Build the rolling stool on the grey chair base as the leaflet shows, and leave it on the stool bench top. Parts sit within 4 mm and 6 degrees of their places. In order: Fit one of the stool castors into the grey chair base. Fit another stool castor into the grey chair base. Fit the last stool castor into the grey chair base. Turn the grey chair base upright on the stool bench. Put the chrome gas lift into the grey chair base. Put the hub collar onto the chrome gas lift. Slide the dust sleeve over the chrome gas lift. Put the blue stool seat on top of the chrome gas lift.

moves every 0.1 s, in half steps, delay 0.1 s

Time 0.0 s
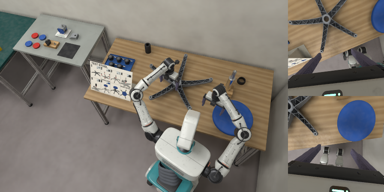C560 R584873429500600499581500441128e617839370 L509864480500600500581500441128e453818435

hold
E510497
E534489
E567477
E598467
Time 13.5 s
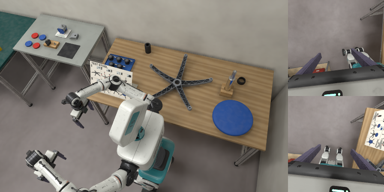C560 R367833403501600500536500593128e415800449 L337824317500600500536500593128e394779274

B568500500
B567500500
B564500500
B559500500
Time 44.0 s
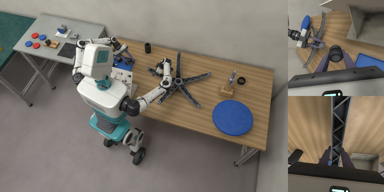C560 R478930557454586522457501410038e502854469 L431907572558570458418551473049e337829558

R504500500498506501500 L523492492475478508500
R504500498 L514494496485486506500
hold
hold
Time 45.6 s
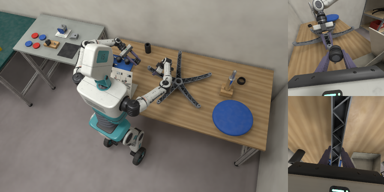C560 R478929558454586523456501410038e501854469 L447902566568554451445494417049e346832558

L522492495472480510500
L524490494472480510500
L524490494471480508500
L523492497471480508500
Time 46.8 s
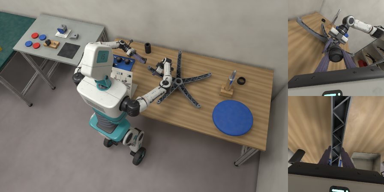C560 R478929558454586523456501410038e501853469 L461898563578538450488431429049e354836558

L521492498470484511500
L521492498469486509500
L519494498471488508500
L513496499481492506500
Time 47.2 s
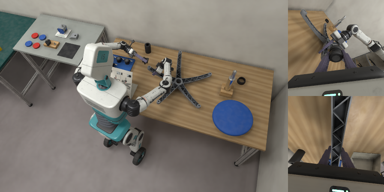C560 R478929558454586523456501410038e501853469 L466896563581532450502414449049e358839557

L506496499491494504500
hold
hold
L499500498
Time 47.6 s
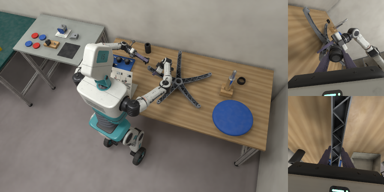C560 R478929558454586523456501410038e501854469 L467896563581531451505412453049e358839557

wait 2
L502500499
L504500498498500501500
L509502496
L513502494497500499500
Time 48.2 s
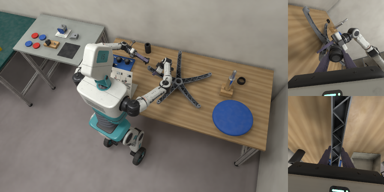C560 R478929558454586523456501410038e501853469 L468896562581531451506412453049e358839557

L519504494
L524506494496498502500
L523508492
L521510493498498501500
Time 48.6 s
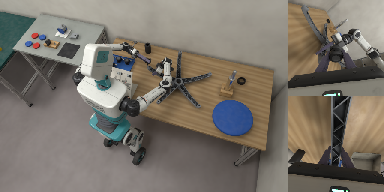C560 R478929558454586523456501410038e501853469 L472897561581530451506411456049e362841556

L517510495
L514508496
L508506499
hold
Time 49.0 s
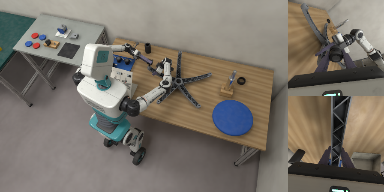C560 R478929558454586523456501410038e501853469 L475899560582530451506410456049e365843555

L502500499
hold
hold
L499500498
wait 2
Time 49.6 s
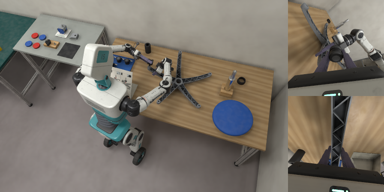C560 R478929558454586523456501410038e501853469 L476900560582530451506410456049e366844555

L500500500
hold
L500504500
L501506502
L501506502
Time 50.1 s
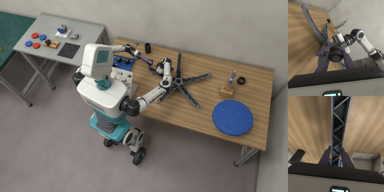C560 R478929558454586523456501410038e501853469 L476900560582530451506410456049e366844555

L499506503
L498506501
L497506499
L500506500
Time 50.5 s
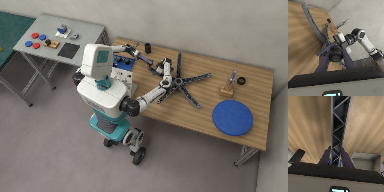C560 R478929558454586523456501410038e501854469 L476902560582530451506410456049e367845554

L500506500
L500504500
L498502501
hold
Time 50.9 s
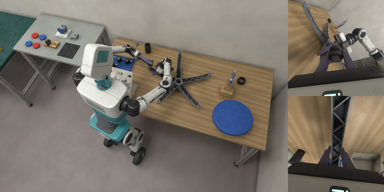C560 R478929558454586523456501410038e501853469 L475903560582530451506410456049e367846554

L500500500
hold
hold
L500498500
L500494500
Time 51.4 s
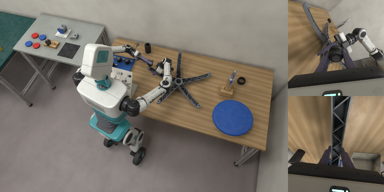C560 R478929558454586523456501410038e501854469 L475903560582530451506410456049e367846554

L500488500
L502486499
L501486497502502499500
L498488496506502498500
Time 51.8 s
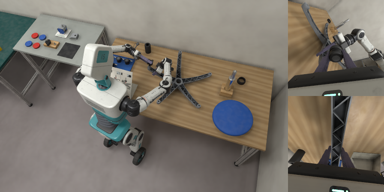C560 R478929558454586523456501410038e501854469 L476901560582530451506410456049e366845554

L498492494514502496500
L498498490518504497500e489476505
L498500490520504496500
L499500492520504496500
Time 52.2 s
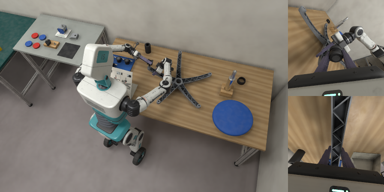C560 R478929558454586523456501410038e502854469 L475900559581534453502417445049e364840556

L499500492520504496500
L499500492518504497500
L497502493516502497500
L498502494515502496500
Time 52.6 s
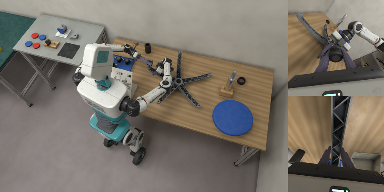C560 R478929558454586523456501410038e502854469 L475900557581538455499424435049e362838556

L498502496
L497504499
hold
hold
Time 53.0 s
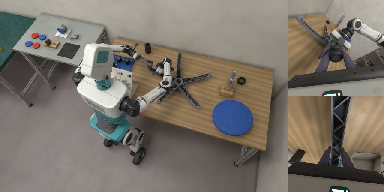C560 R478929558454586523456501410038e502854469 L475901557582539457497428431049e360837557

hold
L500500500
L499502498
L499504498
L500506500
L500506500
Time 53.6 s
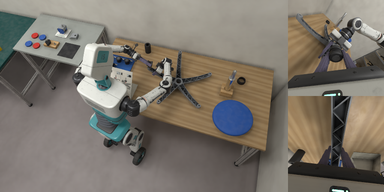C560 R478929558454586523456501410038e502854469 L474901557582538457497428431049e360838557

L500504500
L500504500503500501500
hold
L500500500500500500500
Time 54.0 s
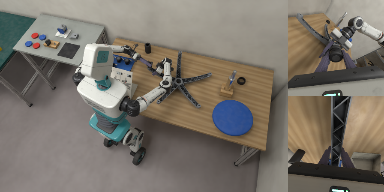C560 R478929558454586523456501410038e502854469 L474903557581539457498429430049e360838557

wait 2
L500500500
L501500502502500499500
L500502504
L501502506504500498500
L501502508
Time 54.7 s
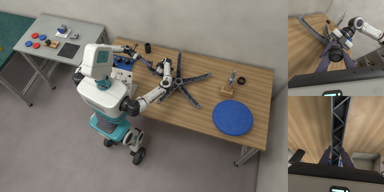C560 R478929558454586523456501410038e502854469 L474903558582539457497429429049e361839557

L501500508504502500500
L502502506506502499500
L503502507506500499500
L501502508504500498500
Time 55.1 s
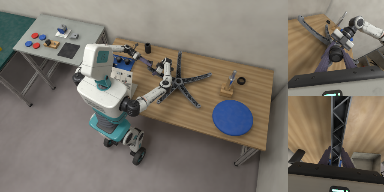C560 R478929558454586523456501410038e502854469 L475903559581540458496432427049e361839556

L501504508504500498500
L501506506506500499500
L501504506506500499500
L498504505506502499500
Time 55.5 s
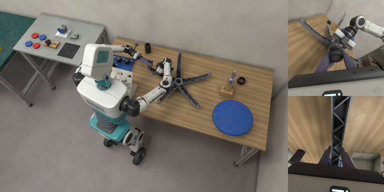C560 R478929558454586523456501410038e502854469 L475904561582541459495434425049e362840556

L500506504507502497500
L500506504507502497500
L499506503506500499500
L498506501504500500500
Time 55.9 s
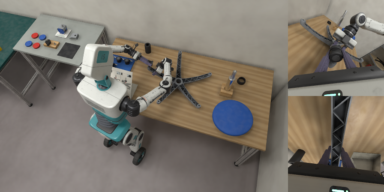C560 R478929558454586523456501410038e502854469 L475906562582542460493438421049e362840556

L498504501504500498500
hold
hold
hold
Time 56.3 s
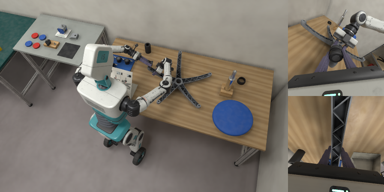C560 R478929558454586523456501410038e502854469 L475906562582542462493441420049e361841556

hold
L500502500
L500504500
L500506500
L499506498
L497508499
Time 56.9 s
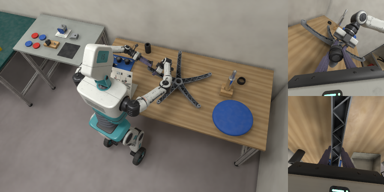C560 R478930558454586523456501410038e501854469 L475907562582542462493441420049e362841556

L498510501
L498512501
hold
hold
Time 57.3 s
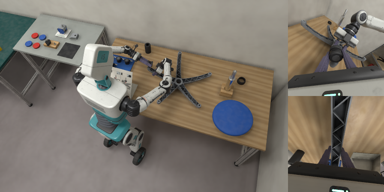C560 R478930557454586522456500410038e501854469 L475908563582542462493441420049e362842556

hold
L497508499
hold
L497510497
L497512497
L497514497
